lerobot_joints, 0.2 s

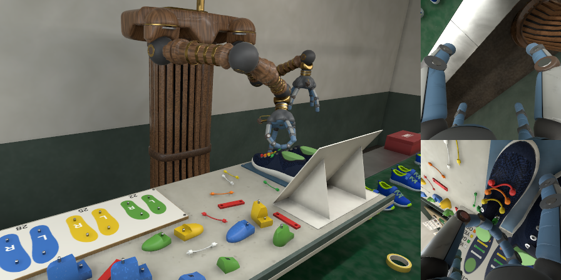R joints -5 92 -112 106 72 -100 53, 534 105 120, 40 -39 -83, 53 84 -14, 0, tips 0 -8 163, 131 0 169, 0 9 163, -131 0 169. L joints -56 -66 102 135 80 -115 97, 267 605 220, 0 0 -100, 0 -100 0, 195, tips 0 110 179, 110 0 179, 0 -110 179, -110 0 179. Torso joints 493. Base. Camera 1336 -947 557, -74 60 -31, 62 79 4
{"right_j1.pos": -5.4, "right_j2.pos": 91.9, "right_j3.pos": -111.8, "right_j4.pos": 105.9, "right_j5.pos": 72.1, "right_j6.pos": -99.7, "right_j7.pos": 53.0, "right_grip.pos": 0, "right_thumb_x.pos": 0.0, "right_thumb_y.pos": -8.3, "right_thumb_z.pos": 162.9, "right_index_x.pos": 131.1, "right_index_y.pos": 0.1, "right_index_z.pos": 168.9, "right_middle_x.pos": -0.1, "right_middle_y.pos": 8.5, "right_middle_z.pos": 162.9, "right_ring_x.pos": -130.9, "right_ring_y.pos": 0.1, "right_ring_z.pos": 168.8, "left_j1.pos": -56.1, "left_j2.pos": -66.1, "left_j3.pos": 101.8, "left_j4.pos": 135.4, "left_j5.pos": 80.3, "left_j6.pos": -114.8, "left_j7.pos": 96.8, "left_grip.pos": 100, "left_thumb_x.pos": 0.0, "left_thumb_y.pos": 109.8, "left_thumb_z.pos": 178.8, "left_index_x.pos": 109.8, "left_index_y.pos": 0.0, "left_index_z.pos": 178.8, "left_middle_x.pos": 0.0, "left_middle_y.pos": -109.8, "left_middle_z.pos": 178.8, "left_ring_x.pos": -109.8, "left_ring_y.pos": 0.0, "left_ring_z.pos": 178.8, "t1.pos": 493.4, "forward.pos": 0.0, "left.pos": 0.0, "turn_left.pos": 0.0}

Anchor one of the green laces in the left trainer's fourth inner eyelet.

{"right_j1.pos": -5.9, "right_j2.pos": 91.6, "right_j3.pos": -111.8, "right_j4.pos": 105.6, "right_j5.pos": 72.1, "right_j6.pos": -99.9, "right_j7.pos": 53.3, "right_grip.pos": 0, "right_thumb_x.pos": 0.0, "right_thumb_y.pos": -6.3, "right_thumb_z.pos": 160.9, "right_index_x.pos": 130.8, "right_index_y.pos": 0.1, "right_index_z.pos": 169.2, "right_middle_x.pos": 0.0, "right_middle_y.pos": 5.5, "right_middle_z.pos": 160.8, "right_ring_x.pos": -130.3, "right_ring_y.pos": -0.3, "right_ring_z.pos": 169.2, "left_j1.pos": -56.1, "left_j2.pos": -66.1, "left_j3.pos": 101.8, "left_j4.pos": 135.3, "left_j5.pos": 80.3, "left_j6.pos": -114.8, "left_j7.pos": 96.9, "left_grip.pos": 100, "left_thumb_x.pos": 0.0, "left_thumb_y.pos": 109.8, "left_thumb_z.pos": 178.8, "left_index_x.pos": 109.9, "left_index_y.pos": 0.0, "left_index_z.pos": 178.8, "left_middle_x.pos": 0.0, "left_middle_y.pos": -109.8, "left_middle_z.pos": 178.8, "left_ring_x.pos": -109.8, "left_ring_y.pos": 0.0, "left_ring_z.pos": 178.8, "t1.pos": 493.4, "forward.pos": 0.2, "left.pos": 0.1, "turn_left.pos": 0.0}
